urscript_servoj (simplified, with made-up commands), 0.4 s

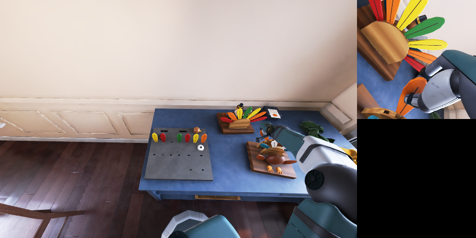R joints -39 47 82 4 -32, 619 451 213, 38 -10 -92, 43 90 8, 2, tips 15 37 124, 21 53 126, 4 54 125. Torso joints 667. Base. Head 70 50. Camera -34 246 855, 22 60 -77, 94 -34 0
servoj([-0.6855, 0.8208, 1.4306, 0.0717, -0.5611])
rq_move(251)
set_thumb([0.015, 0.037, 0.124])
set_index([0.021, 0.053, 0.126])
set_middle([0.004, 0.054, 0.125])
set_torso([0.667])
set_base([0.000, 0.000, 0.0000])
set_head([1.2215, 0.8737])

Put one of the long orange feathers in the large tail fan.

servoj([-0.6809, 0.8319, 1.4252, 0.0644, -0.5612])
rq_move(254)
set_thumb([0.016, 0.047, 0.121])
set_index([0.020, 0.046, 0.123])
set_middle([0.005, 0.051, 0.124])
set_base([0.000, 0.000, -0.0003])
